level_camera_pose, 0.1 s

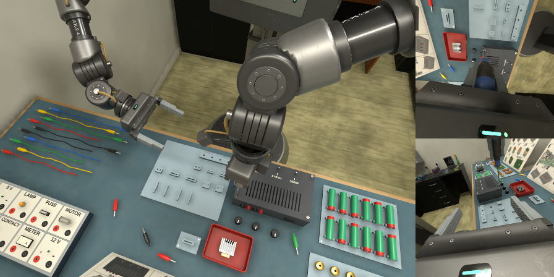R -114 551 372, 89 25 -38, -40 0 -92, 110. L 71 505 213, 0 100 0, 45 0 89, 29. Base. Camera 719, -1 85 53, 100 2 0
R471638343589525462460500408110 L518626303500600500545500589029 B500500500

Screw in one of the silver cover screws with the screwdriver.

L517627303500600500549500587000
